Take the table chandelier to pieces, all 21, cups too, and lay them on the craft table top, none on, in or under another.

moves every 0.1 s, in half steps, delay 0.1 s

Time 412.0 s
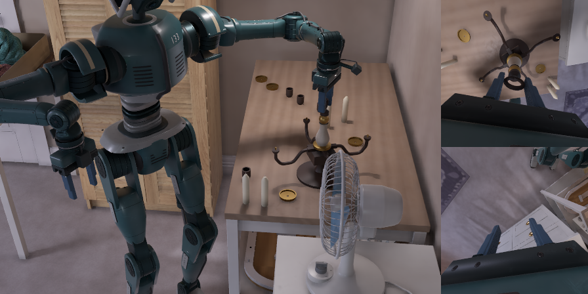C533 R404718539506600493557503582060e330668568 L575715636500600499447500415041e556676707

L499500498500436500500
L499500498500414500500
L499500498500402500500
L498500499500400500500
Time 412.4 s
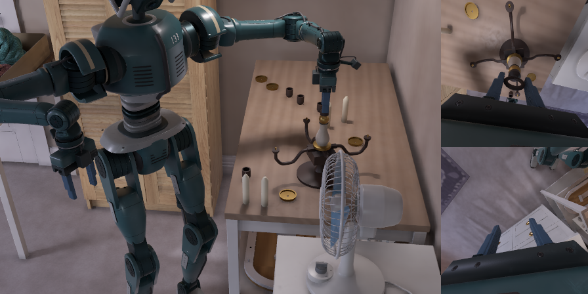C533 R404718539506600493557502582060e330668568 L574715637501600500505500400041e556676707

L498500499500398500500
L499500498500394500500e501494502
L499500498500396500500
L499500498500398500500
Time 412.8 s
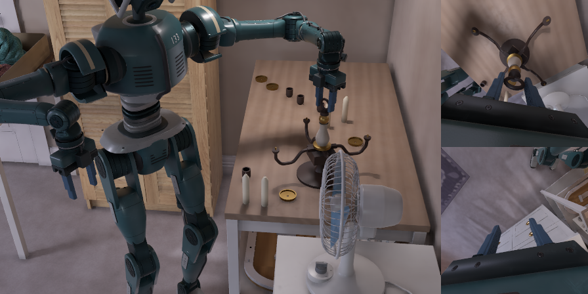C533 R404718539506600493557502582060e330668568 L574715636501600500572500430041e556676707

L499500498500396500500
L499500498500396500500
L499502498500396500500
L498502499500398500500
